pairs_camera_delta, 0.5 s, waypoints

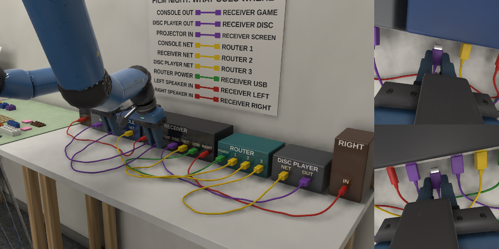R -95 56 1148, 20 83 53, 80 17 -58, 19. L -255 19 1271, 20 82 53, 80 18 -58, 19. Base. Camera 426, 0 -96 -29

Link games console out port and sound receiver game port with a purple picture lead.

R: position x=+4 y=-1 z=+4 rotation rx=+0.5 ry=+0.5 rz=+0.2 grip=-19 | L: position x=-2 y=-3 z=+6 rotation rx=+0.0 ry=-0.1 rz=+0.0 grip=-19 | base forward=+0 left=+0 turn_left=+0.0
